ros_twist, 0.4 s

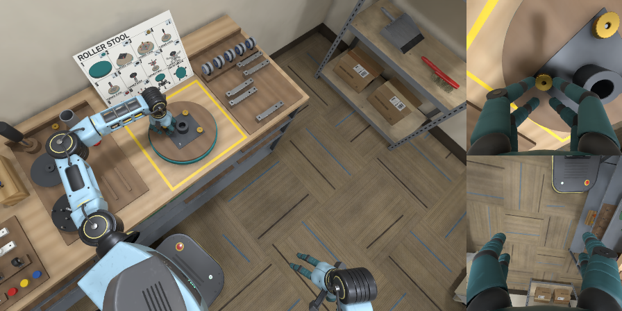R 377 -303 1048, 0 0 -100, 0 100 0, 112, tips 19 -66 131, 19 66 131, -19 66 131, -19 -66 131. L 457 448 850, 0 0 -100, 59 -81 0, 23, tips 18 19 131, 19 -20 132, -19 -15 131, -19 16 131. Base. Camera 220 -29 1861, 32 17 -93, 66 -75 9

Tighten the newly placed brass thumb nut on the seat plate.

right_twist: {linear: {x: 0.000, y: 0.000, z: 0.000}, angular: {x: 0.00, y: 0.00, z: 0.00}}
right_gripper: {position: 0.112}
right_thumb: {thumb_x: 0.000, thumb_y: 0.000, thumb_z: 0.000}
right_index: {index_x: 0.000, index_y: 0.000, index_z: 0.000}
right_middle: {middle_x: 0.000, middle_y: 0.000, middle_z: 0.000}
right_ring: {ring_x: 0.000, ring_y: 0.000, ring_z: 0.000}
left_twist: {linear: {x: -0.004, y: 0.038, z: 0.000}, angular: {x: 0.00, y: 0.00, z: -2.19}}
left_gripper: {position: 0.005}
left_thumb: {thumb_x: 0.000, thumb_y: -0.018, thumb_z: -0.010}
left_index: {index_x: 0.000, index_y: 0.030, index_z: -0.014}
left_middle: {middle_x: 0.000, middle_y: 0.033, middle_z: -0.015}
left_ring: {ring_x: 0.000, ring_y: -0.033, ring_z: -0.015}
cmd_vel: {linear: {x: 0.000, y: 0.000}, angular: {z: 0.000}}
